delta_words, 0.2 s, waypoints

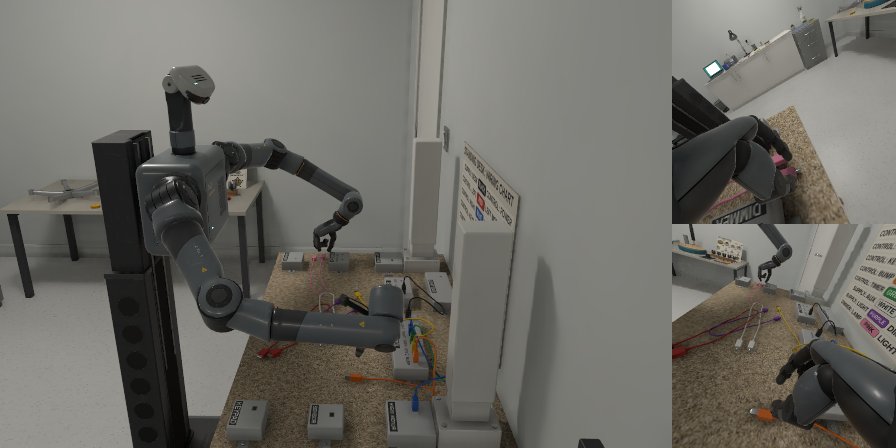R 60 716 1119, -33 94 8, 34 4 94, 11, tips 16 27 123, 25 65 125, 6 44 75, -13 40 66. L -49 772 1883, -1 99 13, 100 0 9, 9, tips 17 -29 123, 25 -64 125, 6 -44 75, -13 -40 66. Base. Camera 808, 0 34 94, 100 0 0

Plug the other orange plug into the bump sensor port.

R left 2 down 14 near 4 tipaway 1 cw 1 tipleft 8 open 1t500500500i500501500m500500500r500501499 L right 0 open 1t500500500i501500499m500500500r500500500 B500500500
